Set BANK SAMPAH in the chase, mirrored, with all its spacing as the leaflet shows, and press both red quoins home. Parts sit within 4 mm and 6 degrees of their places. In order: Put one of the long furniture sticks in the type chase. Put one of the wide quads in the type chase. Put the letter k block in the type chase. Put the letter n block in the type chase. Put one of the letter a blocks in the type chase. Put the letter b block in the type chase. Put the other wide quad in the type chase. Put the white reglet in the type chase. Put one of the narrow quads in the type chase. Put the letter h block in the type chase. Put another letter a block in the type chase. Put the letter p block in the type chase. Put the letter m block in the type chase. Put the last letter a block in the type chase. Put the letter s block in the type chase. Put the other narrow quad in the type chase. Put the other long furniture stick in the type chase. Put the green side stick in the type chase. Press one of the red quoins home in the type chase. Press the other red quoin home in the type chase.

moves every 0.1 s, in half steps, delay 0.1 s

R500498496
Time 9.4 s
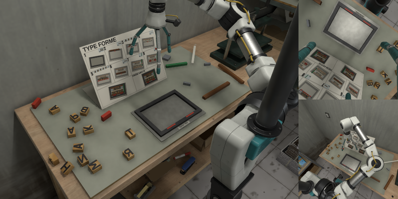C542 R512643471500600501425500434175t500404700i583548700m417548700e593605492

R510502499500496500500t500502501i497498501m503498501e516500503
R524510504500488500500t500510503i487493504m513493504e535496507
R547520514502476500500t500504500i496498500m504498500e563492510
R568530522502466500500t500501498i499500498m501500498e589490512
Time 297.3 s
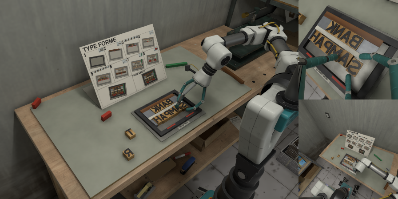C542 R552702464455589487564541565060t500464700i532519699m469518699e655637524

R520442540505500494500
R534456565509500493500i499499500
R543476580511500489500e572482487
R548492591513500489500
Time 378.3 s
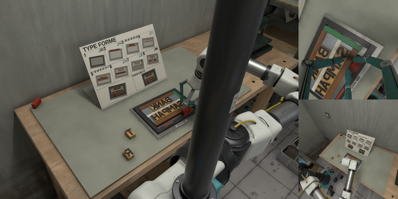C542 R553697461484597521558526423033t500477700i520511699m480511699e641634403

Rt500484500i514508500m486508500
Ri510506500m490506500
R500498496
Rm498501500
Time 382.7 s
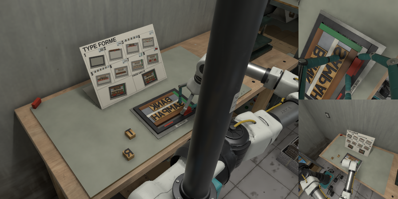C542 R554703460484596521558527423055t500468699i531517699m471517699e642633402

hold
hold
R500494496
hold
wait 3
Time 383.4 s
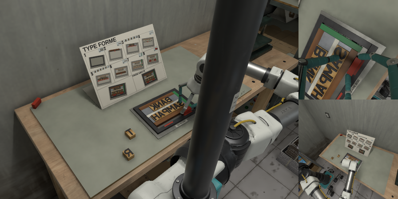C542 R554702461484596521558527423055t500468699i531517699m470517699e642633402

Rt500498501i499500500m501500500
Rt500493501i503502500m496503500
Rt500490500i505504500m493504500
Rt500493500i505504500m494504500
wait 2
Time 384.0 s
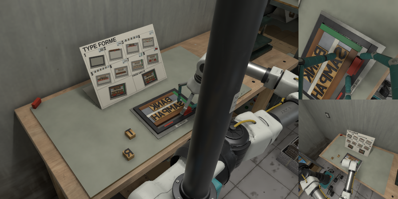C542 R554702460484596521558527423070t500458699i535520699m464520699e642633402

hold
R498492498
R498484498
R498478498
R500474496
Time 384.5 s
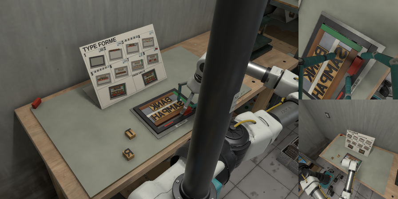C542 R553701461484596521558526423072t500458699i536521699m464521699e642633402

R500462496
R496450496
R473440489502496500500
R446442481504490502500
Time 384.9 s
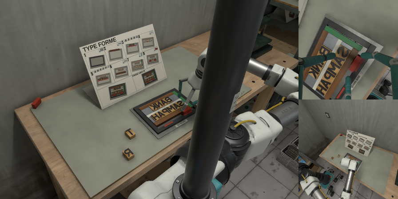C542 R553695460484596521558527423072t500458699i536521699m464521699e642633402

R416458470506484505500
R399478464506480505500
R391492460506478505500
R387498459506478505500
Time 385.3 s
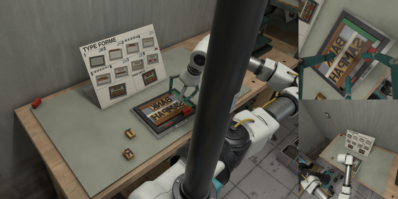C542 R540689456480595522564530430072t500458699i536521699m464521699e637633409

R387498459505478507500
R386498457505476509500
R388498457505476509500
R388498457505476507500
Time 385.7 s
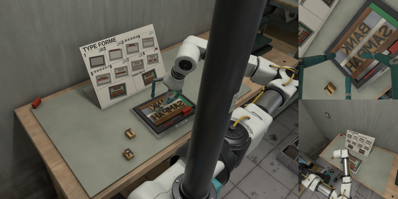C542 R521689450474594522572534439072t500458699i536521699m464521699e627632421

R387498459505478507500e428496560
R385498459503478508500
R385500461503476508500
R387500461503476508500e419498549
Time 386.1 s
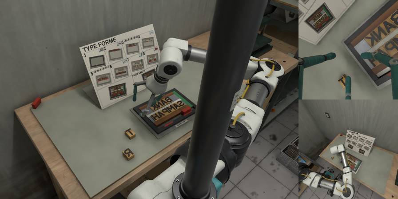C542 R502689444468592521578538450072t500458699i536521699m464521699e614632432

R389500463505476509500
R389498465505478509500
R387498467503478508500e412500538
R384500473503480508500
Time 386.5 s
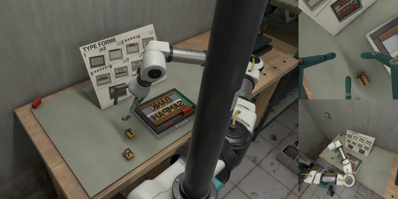C542 R483689438461590518582543462072t500458699i536521699m464521699e599632441

R383498479503482508500
R383498487503484506500
R382498495501484506500
R381500503501486506500e404504517
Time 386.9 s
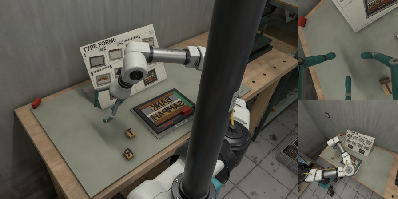C542 R463689435456589515584546471072t500458699i536521699m464521699e581632446

R382502511502490504500
R384502517502492504500
R383500525502494504500
R384500533
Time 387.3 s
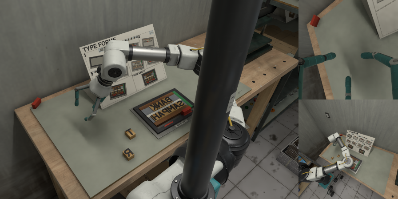C542 R443690437454588512585548477072t500458699i536521699m464521699e564633449

R386500539502498502500
R387500544
R391502548
R391502548
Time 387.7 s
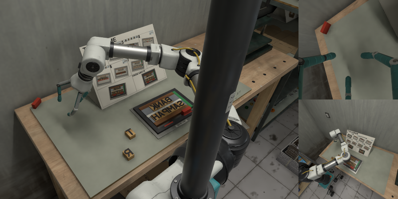C542 R424690444453588511585548478072t500458699i536521699m464521699e547634449

R393502548
R391500546
R391500546
R393500548
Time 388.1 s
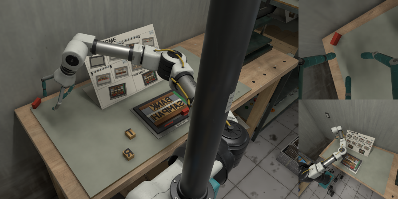C542 R406691453453588511585548478072t500458699i536521699m464521699e530635445

R406502543
R420502539
R439500528
R454498520
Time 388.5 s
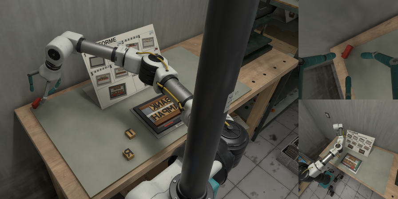C542 R390692461453588511585548478072t500458699i536521699m464521699e513635438

R473498512
hold
R496498500
hold
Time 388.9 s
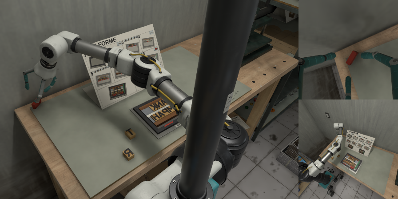C542 R386692463453587512585549478072t500458699i536521699m464521699e506635433

hold
hold
R498502498
R496510500
R490520499502498502500
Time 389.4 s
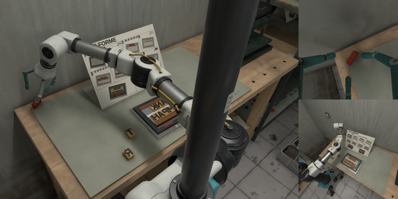C542 R385692463453587512584549478072t500458699i536521699m464521699e505635433

R488526501
R486530501
R484530500502500502500t500501500i499499500m501500500
R484532500
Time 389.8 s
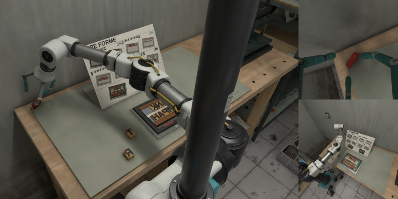C542 R383697464452587512584550479072t500458699i536521699m464521699e504638432

R482532500
R484528500500500502500
R488522499
R490516499
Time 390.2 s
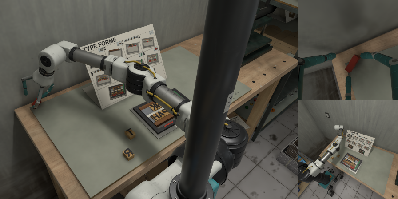C542 R380702465451586512584550479070t500459699i536521699m464521699e501641430

R494512499
R496506498
hold
R500498496
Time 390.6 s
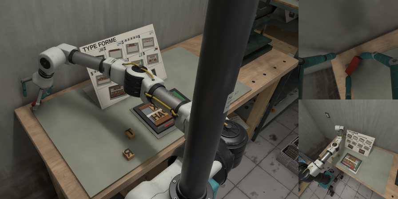C542 R379704465451586512584551479070t500459699i536521699m464521699e499642428

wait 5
R502496496
hold
hold
hold
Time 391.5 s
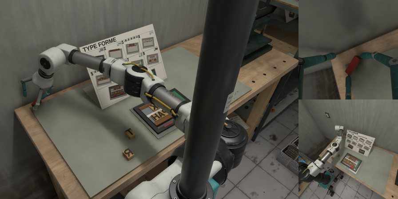C542 R379704465451586512584551479070t500459699i536521699m464521699e499642428

Rt500502500i498499500m502499500
Rt500505499i494497499m505497499
R500498498t500502500i498499500m501499500
R498498498t500503500i497498500m503498500
R498498498t500499501i501501501m499500501
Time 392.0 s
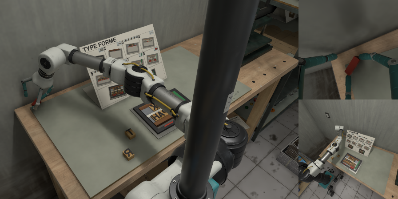C542 R379704465451586512584551479063t500462699i532519699m467519699e499642428

Rt500499500
Ri502501500
R500496496
Rt500501500i500499500m501500500
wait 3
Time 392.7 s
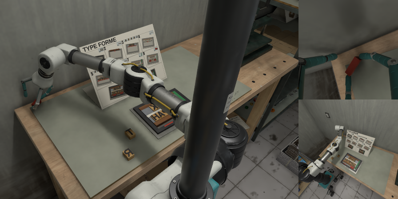C542 R379704465451586512584551479063t500462699i533518700m468519700e498642428

Rt500502500i497499500m502498500
Rt500505500i495498500m504497500
Rm504497500
Ri495497499m505497499
Rt500505499i491495498m509496498
Rm509496498
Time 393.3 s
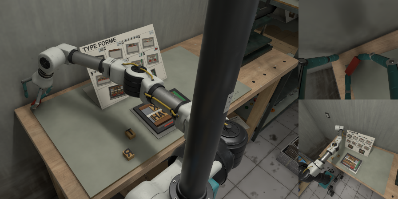C542 R379704465451586512584551479055t500467699i530517700m470516700e498642428

hold
Rt500497501i498502500m502502500
hold
R500496498i497503500m503502500
